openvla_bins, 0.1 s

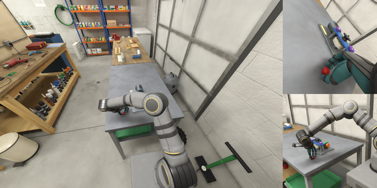R -140 144 730, 0 72 69, 75 -46 48, 29, tips 12 19 104, 21 60 105, 4 61 105. Base. Camera 626, 0 -72 -69

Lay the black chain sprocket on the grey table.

130 119 122 138 124 133 182 128 127 128 128 129 128 128 129 128 128 128 128
